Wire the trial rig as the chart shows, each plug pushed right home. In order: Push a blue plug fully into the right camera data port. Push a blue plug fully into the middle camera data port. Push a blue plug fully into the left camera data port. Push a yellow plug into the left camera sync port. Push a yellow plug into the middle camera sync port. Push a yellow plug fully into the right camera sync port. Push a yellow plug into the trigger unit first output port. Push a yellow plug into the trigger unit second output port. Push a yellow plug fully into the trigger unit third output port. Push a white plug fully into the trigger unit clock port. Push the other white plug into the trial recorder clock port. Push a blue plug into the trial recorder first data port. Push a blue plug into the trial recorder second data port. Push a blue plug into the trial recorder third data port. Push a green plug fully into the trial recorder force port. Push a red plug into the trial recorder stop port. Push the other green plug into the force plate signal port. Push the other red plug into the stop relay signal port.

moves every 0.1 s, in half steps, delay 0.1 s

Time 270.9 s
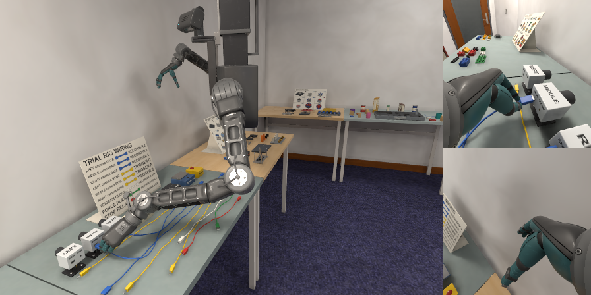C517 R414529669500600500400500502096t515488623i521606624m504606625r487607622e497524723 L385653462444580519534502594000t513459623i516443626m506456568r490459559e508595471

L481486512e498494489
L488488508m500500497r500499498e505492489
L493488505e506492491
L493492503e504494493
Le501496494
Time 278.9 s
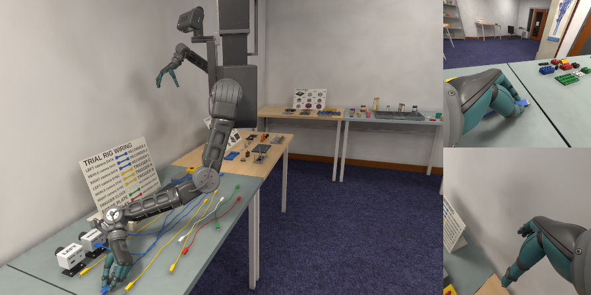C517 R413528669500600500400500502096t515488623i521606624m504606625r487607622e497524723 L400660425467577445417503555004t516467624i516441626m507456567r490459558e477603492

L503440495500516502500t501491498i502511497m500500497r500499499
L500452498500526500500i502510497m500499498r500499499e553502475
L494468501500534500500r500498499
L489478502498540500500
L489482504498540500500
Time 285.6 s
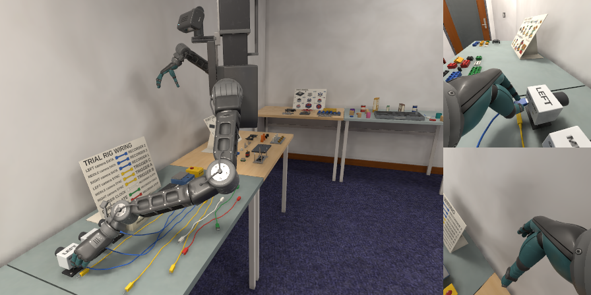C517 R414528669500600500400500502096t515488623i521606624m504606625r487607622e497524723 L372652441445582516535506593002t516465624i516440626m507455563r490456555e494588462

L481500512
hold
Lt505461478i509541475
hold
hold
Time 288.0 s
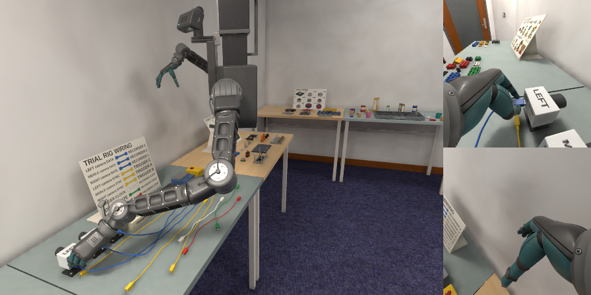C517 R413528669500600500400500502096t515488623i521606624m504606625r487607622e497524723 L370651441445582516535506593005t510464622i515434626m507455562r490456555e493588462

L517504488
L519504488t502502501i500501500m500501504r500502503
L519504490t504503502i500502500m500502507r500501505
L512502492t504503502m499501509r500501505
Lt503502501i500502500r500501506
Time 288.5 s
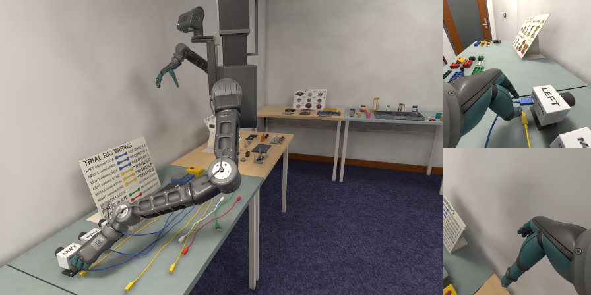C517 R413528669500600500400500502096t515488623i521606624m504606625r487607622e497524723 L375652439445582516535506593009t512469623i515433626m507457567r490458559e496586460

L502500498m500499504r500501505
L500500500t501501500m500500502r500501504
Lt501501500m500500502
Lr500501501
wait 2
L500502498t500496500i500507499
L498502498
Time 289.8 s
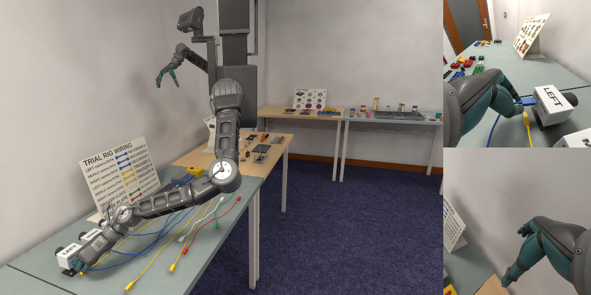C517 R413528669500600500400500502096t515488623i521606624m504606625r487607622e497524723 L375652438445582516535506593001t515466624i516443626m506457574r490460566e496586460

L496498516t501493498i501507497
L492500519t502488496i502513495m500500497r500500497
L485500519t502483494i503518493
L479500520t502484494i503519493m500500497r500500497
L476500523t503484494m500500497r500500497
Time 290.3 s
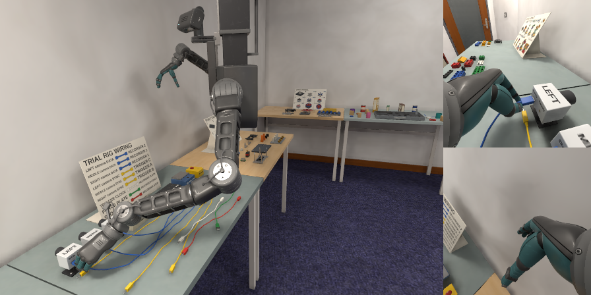C517 R413528669500600500400500502096t515488623i521606624m504606625r487607622e497524723 L375653439446583515534506594000t514461623i516445625m506457572r490460563e496587461

L474500523i504519492m500500497
L474498523m500500497r500500497
Lm500500497r500499497
hold
L484494515m500500497r500499498
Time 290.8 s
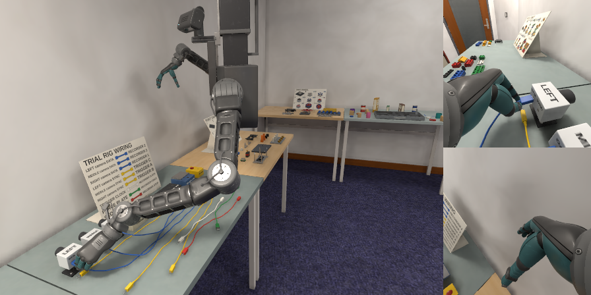C517 R414529669500600500400500502096t515488623i521606624m504606625r487607622e497524723 L374653440446583514534506594000t514459623i516444626m506457567r490460559e495588462

L492492506
L498492502m500499497r500499498
L500492498
L500494498
hold
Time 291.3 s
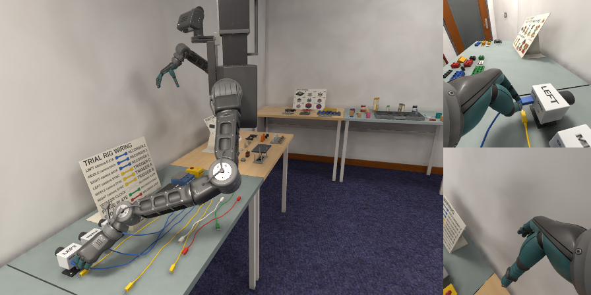C517 R413528669500600500400500502096t515488623i521606624m504606625r487607622e497524723 L375652439445582515535506594000t515460623i516444626m506456563r490458556e496587461

Lt502488496i503517494r499499500
L500500502t501493498i502511496m500499499
Lt501495499i502509497
Lt501494498
Li501510497
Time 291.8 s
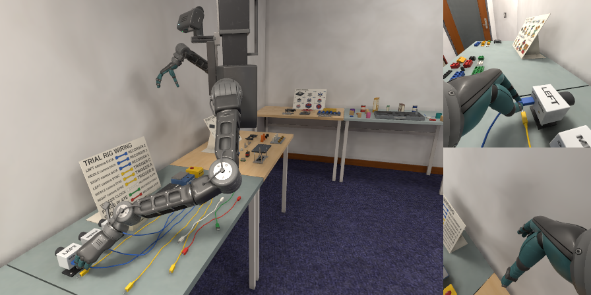C517 R413528669500600500400500502096t515488623i521606624m504606625r487607622e497524723 L375652439445582515535506594000t515462624i517445626m506454562r489457556e497587460

Lt501495498i501508497m500501501
Lt500502500i500499499m500500502r501502504
L500500500t500510501i499490500m500503507r501503507
Lt500512501i499487500m500501510r500501506
L502490498t500511501i499487500m500501508r500501506
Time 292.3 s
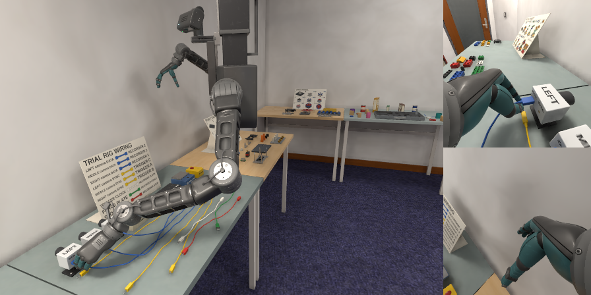C517 R413528669500600500400500502096t515488623i521606624m504606625r487607622e497524723 L375652439445582516535506593004t515467624i516440625m506457567r490460561e497587461

L507474497t500505500i499494500r500500504
L513454495m500500502e519470471
L518434494e525458463
L526432496500494500500i500501500e531464470
L535444500500480502500e535488492
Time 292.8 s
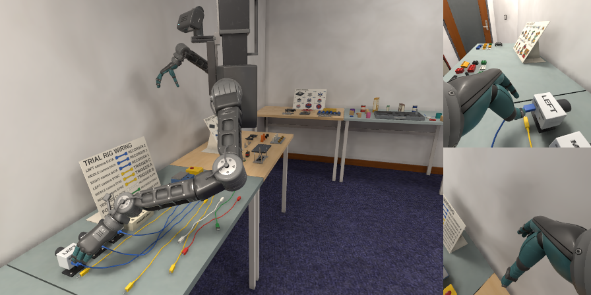C517 R413528669500600500400500502096t515488623i521606624m504606625r487607622e497524723 L378642438445582515535506594016t515474624i515431626m507457574r490460566e501582456

L542468503500468502500
L540488505500464502500
L538502505500462502500
L538506505500460502500
L542506505499460504500
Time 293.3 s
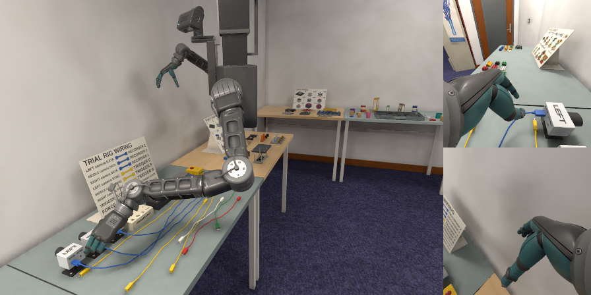C517 R413528669500600500400500502096t515488623i521606624m504606625r487607622e497524723 L388636438441581499507507600015t515475624i515432626m507457574r490460566e508584459

L544504506499462504500e511530533
L548504505500462502500e509526531
L550502505500460502500e507526532
L550502505500460502500e507526534
L550502507500462502500e505524534
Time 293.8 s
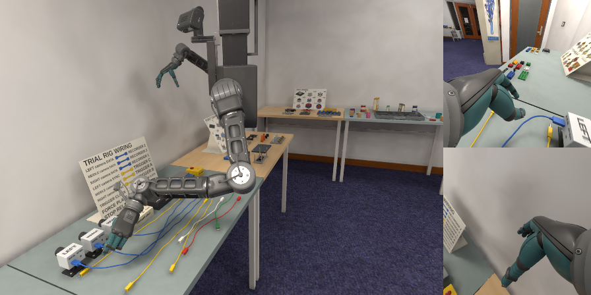C517 R413528669500600500400500502096t515488623i521606624m504606625r487607622e497524723 L399636439443579478472506596015t515475624i515432626m507457574r490460566e510592468

L550502505500462502500e503522533
L550502505500460502500
L548504505500460502500
L546506504500462502500
L546512504500462502500
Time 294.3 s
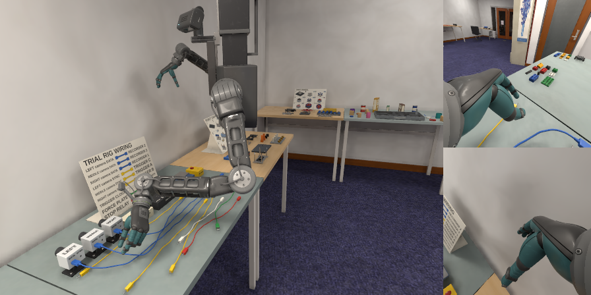C517 R413528669500600500400500502096t515488623i521606624m504606625r487607622e497524723 L412637439451578460442505581015t515475624i515432626m507457574r490460566e511598477

L544518504500460502500
L540526503500460502500e486528554
L536534502500462502500e481530565
L525546499500468502500e476528570
L506556493500480502500e466524568
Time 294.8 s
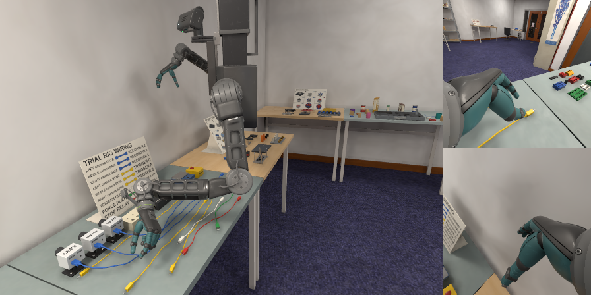C517 R413528669500600500400500502096t515488623i521606624m504606625r487607622e497524723 L423642440465577446418504558015t515475624i515432626m507457574r490460566e509604489

L492554490500490500500e464518551
L488542491e471508526
L491526494
hold
hold
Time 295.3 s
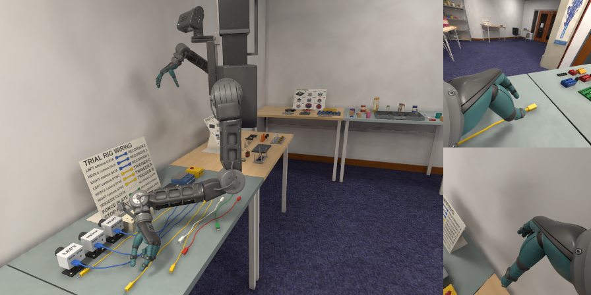C517 R413528669500600500400500502096t515488623i521606624m504606625r487607622e497523723 L421653437469577444415504552015t515475624i515432626m507457574r490460566e502608499

hold
hold
L498500498
hold
L497502493t500499500i500501500
L493506486
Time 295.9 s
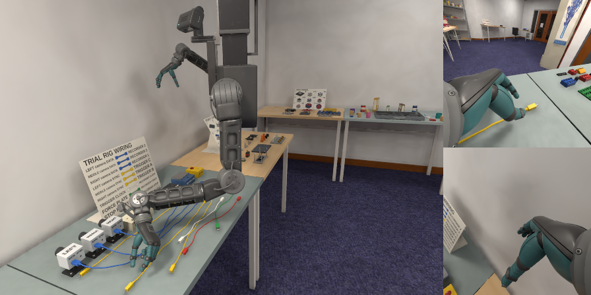C517 R413528669500600500400500502096t515488623i521606624m504606625r487607622e497524723 L421653437469577444415504552015t515475624i515432626m507457574r490460566e501608499

L485512474
L479518466i500501500
L480526469
L487532477
L491532484
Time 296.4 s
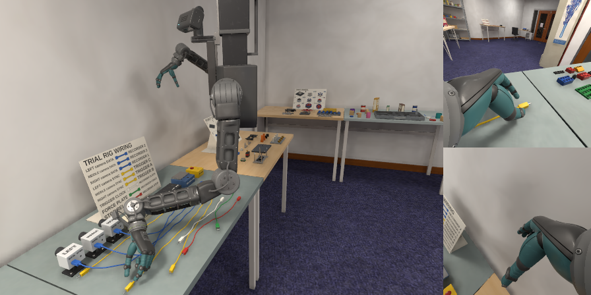C517 R413528669500600500400500502096t515488623i521606624m504606625r487607622e497524723 L417657431469577444415504552014t515474624i515433626m507457574r490460566e496607497

L496526491
L499516496
L500508500
hold
Lt499500500
hold
L500504500500498500500
Lt498501500
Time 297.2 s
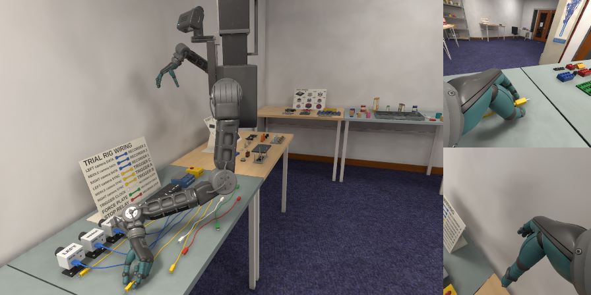C517 R413528669500600500400500502096t515488623i521606624m504606625r487607622e497524723 L416662429469576444415504552013t516473624i515433626m507457574r490460566e493607496

hold
hold
L502506500
L502508500
Lt497502501
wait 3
Lt497496500i500506500
Lt498496500
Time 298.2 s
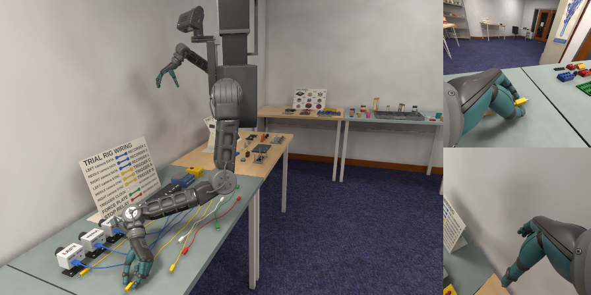C517 R413528669500600500400500502096t515488623i521606624m504606625r487607622e497524723 L416662429468576443415503552012t516472625i515433626m507457574r490460566e493607496

Lt498495500i500506500
Lt499495500i501506500
L504508499t498494500i501506500
Lt498494500i501507500
Lt497493499i501507499
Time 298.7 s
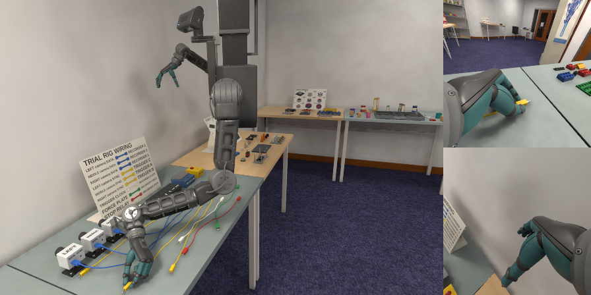C517 R413528669500600500400500502096t515488623i521606624m504606625r487607622e497524723 L416662429468576443414503552003t518467625i516442626m507457574r490460566e493607496

Lt498494498i501506498
Lt498487495i502512495m500500498r500500498
Lt499480492i503518492m500500497r500500497
Lt499479492i503518492m500500497
Li503518492m500500497r500500497
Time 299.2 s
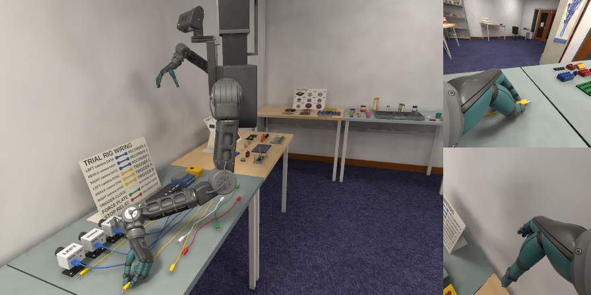C517 R413528669500600500400500502096t515488623i521606624m504606625r487607622e497524723 L416662429469576443414503552000t518466625i517444626m507456572r490459564e493607496

Lm500500497r500500497
Lm500500497
Lm500500497r500500497
hold
L504496499m500500497r500499497
L506478499
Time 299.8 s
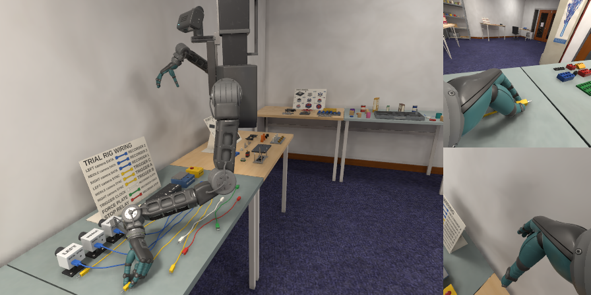C517 R413528669500600500400500502096t515488623i521606624m504606625r487607622e497524723 L416662429469576443414503552000t519465625i517444626m507456567r490459559e493607496

L507458497498504500500t499483494i502516493m500500497r500499498
L502442498494512499500t500489497i501511496m500499498r500499498e535498483
L498442500491520496500t501491498i501510497m500499498r500499499
L491454504485528494500i501510497m500499499r500499499
L484468507483532494500
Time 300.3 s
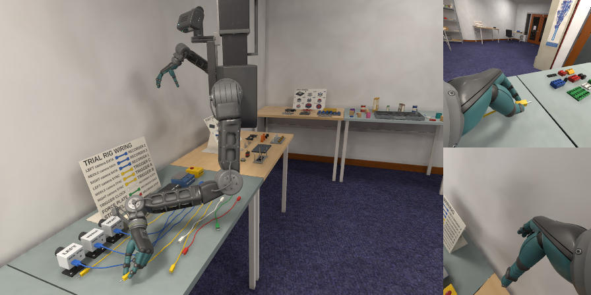C517 R413528669500600500400500502096t515488623i521606624m504606625r487607622e497524723 L417651429465575443420507559001t516465625i516443626m507455563r490458556e499607494

L483478511483534494500t501489496i501511496
L480482508481536494500t501490497i502510497
L480486508481536494500
L479488510483536494500e530484468
L477492511483536494500e526482467
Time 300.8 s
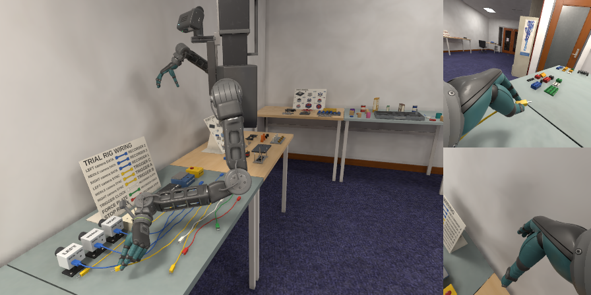C517 R413528669500600500400500502096t515488623i521606624m504606625r487607622e497524723 L411646431452568445442522578001t517465625i516443626m507455563r490457555e508604489

L475496509483536494500e520482468
L473500510483536494500e517484469
L473500512483536494500e513482468
L473500510481534494500e511482468
L473498510482534496500
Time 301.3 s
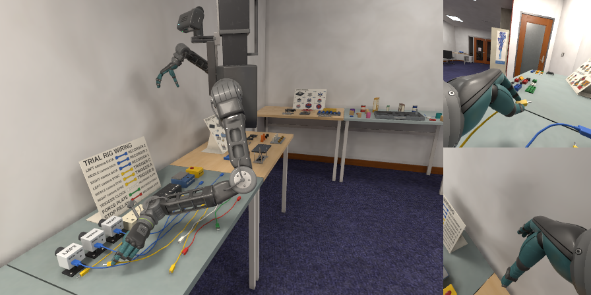C517 R413528669500600500400500502096t515488623i521606624m504606625r487607622e497524723 L405645434439563452470538587001t517465625i517443626m507455563r490457555e513600481

L473500510483536494500
L473500510483536494500t502491497
L471498510483536494500
L471500510483536494500
L473504508483536494500
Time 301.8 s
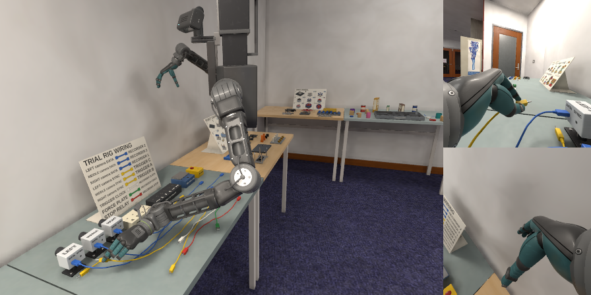C517 R413528669500600500400500502096t515488623i521606624m504606625r487607622e497524723 L397645438429560463499552585001t518465625i517443626m507455563r490457555e514595473

L475508509483534494500
L475508509483534494500e487474466
L473510510483534494500
L469512509483536494500
L462516514485530494500
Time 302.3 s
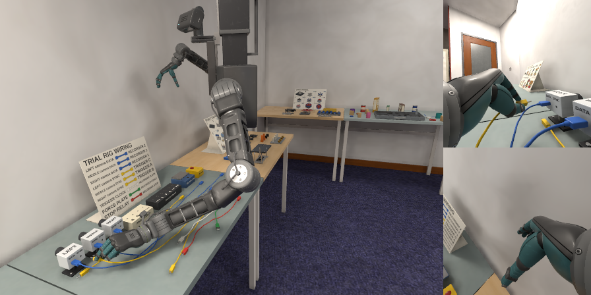C517 R413528669500600500400500502096t515488623i521606624m504606625r487607622e497524723 L390647441423559476526564572001t518465625i517443626m507455563r490457555e512589465

L452516520491520496500t500490497i501511496
L450516521494512499500i501510496
L459512519t500491497
L475508511
L488502506
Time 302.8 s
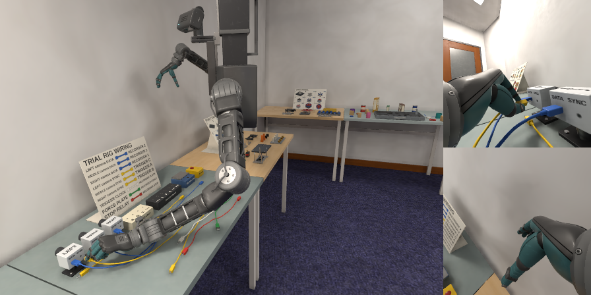C517 R413528669500600500400500502096t515488623i521606624m504606625r487607622e497524723 L380651445421559482537568563001t518466625i516444626m507455563r490457555e503591465

L498502502
hold
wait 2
L497500503501502496500
L494500509499506494500
L490498510
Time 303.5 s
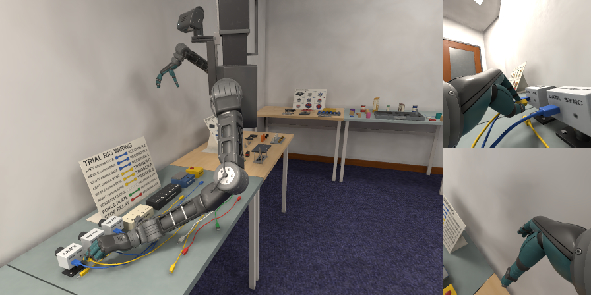C517 R413528669500600500400500502096t515488623i521606624m504606625r487607622e497524723 L379651446422560483538567563001t518466624i516444625m507455563r490457555e502591466

L488500508
L486500507
L486500507
hold
L493500505t501488497i502511497
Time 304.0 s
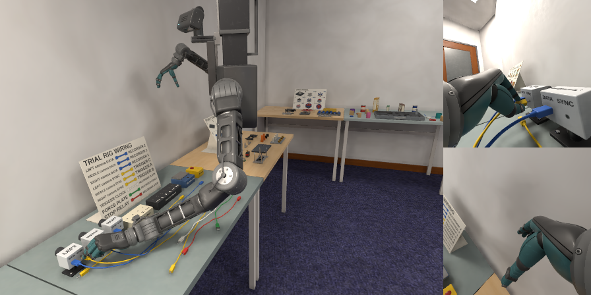C517 R413528669500600500400500502096t515488623i521606624m504606625r487607622e497524723 L376651448423562484541567562001t518466624i516444625m507455563r490457555e500592466

Lt501486496i502513495
Lt502485495i503515494
Lt502483494i503517493
Lt502482494i503518493
Lt502481493i503519492
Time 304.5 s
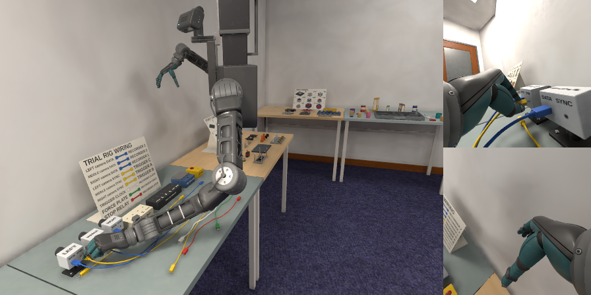C517 R413528669500600500400500502096t515488623i521606624m504606625r487607622e497524723 L376651448423562484541567562001t518465624i516444626m507455563r490457555e500592466

hold
hold
L493500503500500500500t503471487i506529485m500500501r500500501
L493500505500500498500t505460479i509539476
L492500506t505460478i509540475
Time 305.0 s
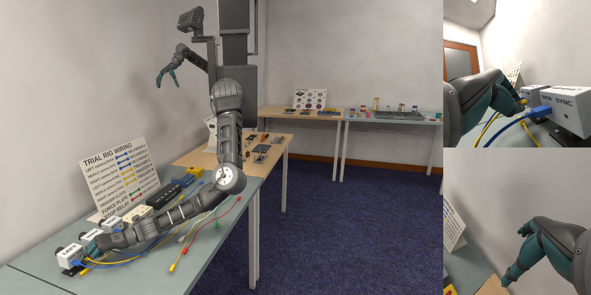C517 R413528669500600500400500502096t515488623i521606624m504606625r487607622e497524723 L376651448423562484541567562000t518464624i516444625m507455563r490457556e500592467

L490500510i509540474m500500499
L488500509
L487500511
L485500511
L485500513
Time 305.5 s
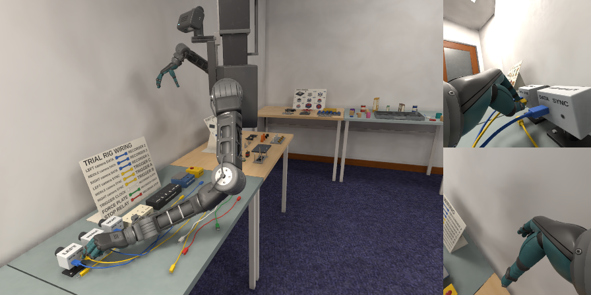C517 R413528669500600500400500502096t515488623i521606624m504606625r487607622e497524723 L375652449424562483541567562000t519463624i516443626m507455563r490457556e499593467

L483500512
L483500512
L481500512
L480500514t504463479r500500499
hold
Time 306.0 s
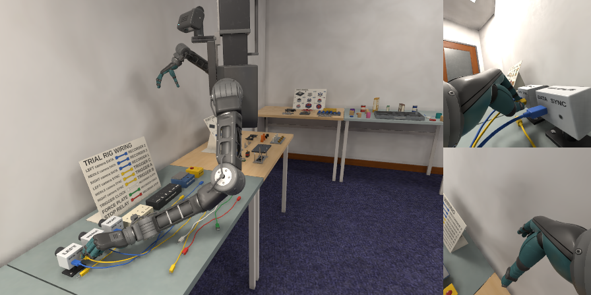C517 R414528669500600500400500502096t515488623i521606624m504606625r487607622e497524723 L374652449424562483541567562000t519462624i516443626m507455563r490457556e498593468

hold
hold
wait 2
L495500505500500500500t501480492i504523490
L500498502t499500500i500501500
L500498502t500502500i500498500
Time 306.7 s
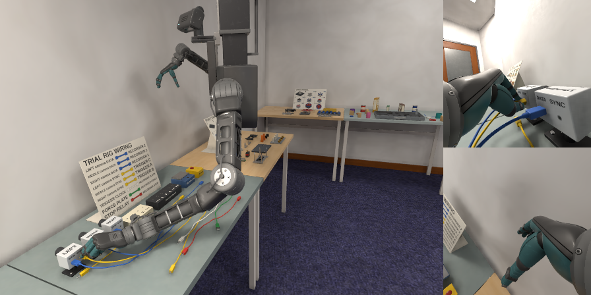C517 R413528669500600500400500502096t515488623i521606624m504606625r487607622e497524723 L374651449424562483541567562000t518463624i517442626m507455563r490457555e498593468

L500496502t500504500i499496500
L503484503t500509500i499491499m500500502r500501503
L514468503t498510500m500503504r500502506
L523446505t498506500i499495499m500500505r500502508
L531434509500502498500t498502500m500500504e546464461
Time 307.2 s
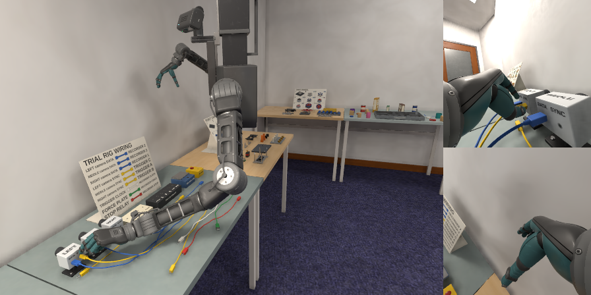C517 R413528669500600500400500502096t515488623i521606624m504606625r487607622e497524723 L376647450424562483541567562013t517473624i515432625m507457565r490459560e501592467

L540440534504512493500i500501500m500500505r500501504e552450452
L548458560509522488500m500500503r500500503e550440450
L550480577512530484500r500500502e541438454
L547494582512532482500m499500502e528442459
L544500584512534482500m499501503e519446463
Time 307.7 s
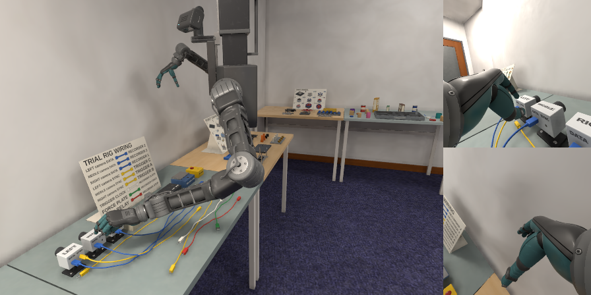C517 R413528669500600500400500502096t515488623i521606624m504606625r487607622e497523723 L387637463429570499556559559014t516473624i515433625m507456570r490460566e513580456

L547500591512532482500e511448468
L550502594512530484500m500500502e507452471
L550500596512530484500
L550502596512528484500t499500500m500499501
L550498596511528486500e495468485
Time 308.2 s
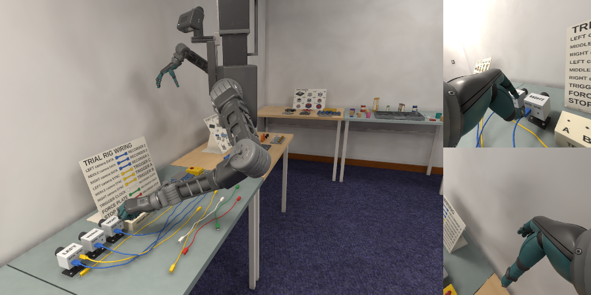C517 R413528669500600500400500502096t515488623i521606624m504606625r487607622e497524723 L401637487442578524578543546014t516473624i515433625m506457573r490460566e516567448

L552500598511526486500e491474486
L552500598509528486500e487478487
L550502596510526484500e484486490
L550500596509526486500e481490492
L550500596511526486500
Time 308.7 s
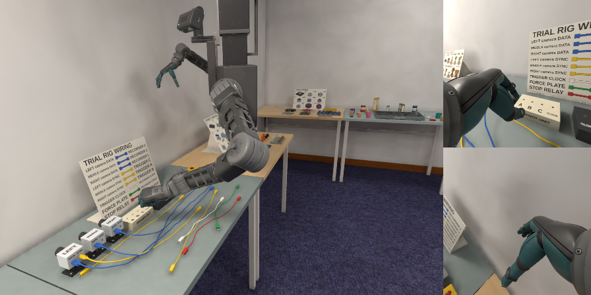C517 R413528669500600500400500502096t515488623i521606624m504606625r487607622e497524723 L414637512460582542591529530014t515473624i515433625m506457574r490460566e514561444

L550502596511528486500
L550506596512528484500
L550510597510528484500
L550516596512530482500
L548522595512530482500
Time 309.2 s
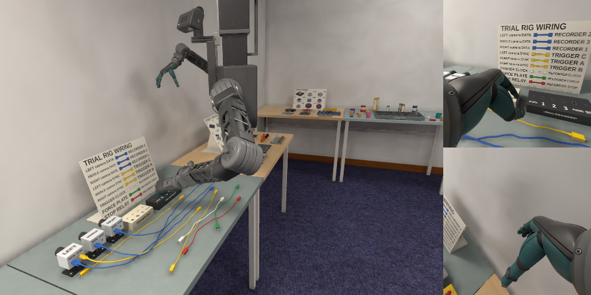C517 R413528669500600500400500502096t515488623i521606624m504606625r487607622e497524723 L428638537482581556598515509014t515473624i515433625m506457574r490460566e510564445

L543530592512528484500
L536538586509526486500
L521548568507518489500
L505552548503510495500
L497546530e486536527
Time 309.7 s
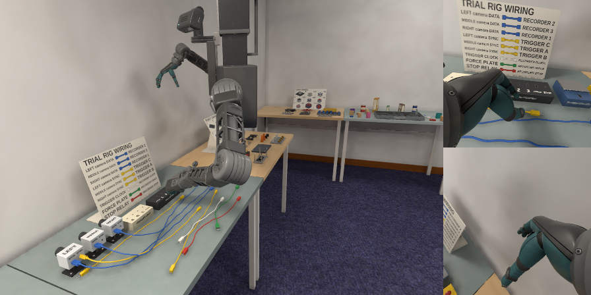C517 R413528669500600500400500502096t515488623i521606624m504606625r487607622e497524723 L437647558504577564599504489014t515473624i515433625m506457574r490460566e502575451

L496532518e489524520
L495516505
L500508502
hold
hold
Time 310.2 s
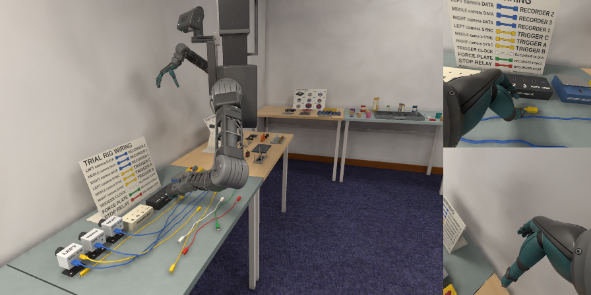C517 R413528669500600500400500502096t515488623i521606624m504606625r487607622e497524723 L437653562505576564599504488014t515473624i515433625m506457574r490460566e500581455

hold
hold
hold
L500500498
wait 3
L502504511t500497499i500504499
L505510522t501483496i502517495m500500498r500500498
L508518535t501495499i501506499m500499500r500501500
L508524539500502498500t502482494i503517494m500500498r500500498
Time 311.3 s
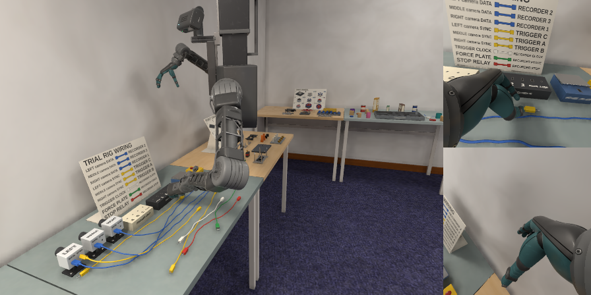C517 R413528669500600500400500502096t515488623i521606624m504606625r487607622e497524723 L438654564505576564599504488000t515465622i516443623m506457573r490460565e500583457

L507530534t500501501i500498501m500500501r500500501
L503534523t501489497i501510497m500500498r500499498
L503530513t499511504i498489504m500500502r500500502
L503522507t499510503
L502520500i498486504
